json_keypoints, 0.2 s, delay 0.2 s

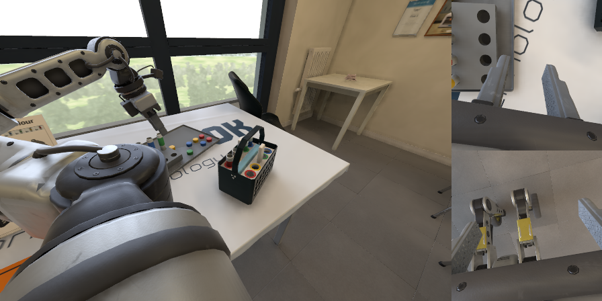R 351 -198 1047, 0 0 -100, 0 -100 0, 110. L 136 545 970, 28 5 -96, 20 -98 1, 38. Base. Head 58 36. Camera 86 74 1193, 43 69 -59, 85 -53 0
{"right": {"points": [351.0, -198.2, 1167.3, 350.9, -133.1, 1047.3, 350.9, -263.1, 1047.2]}, "left": {"points": [101.9, 539.3, 1084.9, 141.5, 516.9, 970.2, 129.9, 573.5, 969.7]}, "base": [0.0, 0.0, 0.000], "head": [1.012, 0.627]}

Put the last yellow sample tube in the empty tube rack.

{"right": {"points": [350.9, -198.2, 1167.0, 350.9, -133.2, 1047.0, 350.9, -263.2, 1047.0]}, "left": {"points": [34.4, 601.6, 1069.8, 75.5, 585.8, 954.5, 55.4, 640.0, 954.4]}, "head": [1.010, 0.627]}
